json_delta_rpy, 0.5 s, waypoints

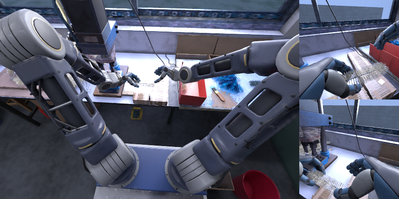R 630 1 995, 0 68 -73, 100 0 0, 54, tips 13 6 104, 18 73 106, 3 73 105, -10 73 102. L 630 107 936, 0 -71 -70, -100 -1 0, 26, tips 12 -18 104, 18 -58 106, 3 -56 105, -10 -51 102. Camera 134 5 1485, 57 4 -82, 7 -100 0

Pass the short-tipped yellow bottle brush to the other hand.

{"right": {"position": {"x": -2.2, "y": 50.7, "z": -57.9}, "rotation": {"roll": -3.1, "pitch": 0.0, "yaw": -4.1}, "grip": 0.68, "thumb": {"thumb_x": 0.0, "thumb_y": -0.6, "thumb_z": 0.0}, "index": {"index_x": 0.1, "index_y": 0.2, "index_z": -0.1}, "middle": {"middle_x": 0.0, "middle_y": 0.6, "middle_z": 0.0}}, "left": {"position": {"x": 0.1, "y": 0.0, "z": 0.0}, "rotation": {"roll": 0.0, "pitch": 0.1, "yaw": -0.5}, "grip": 0.14, "thumb": {"thumb_x": 3.0, "thumb_y": -18.0, "thumb_z": -4.0}, "index": {"index_x": -0.5, "index_y": 13.3, "index_z": -3.5}, "middle": {"middle_x": 0.3, "middle_y": 5.7, "middle_z": -1.9}, "ring": {"ring_x": 0.0, "ring_y": -0.4, "ring_z": -0.1}}}
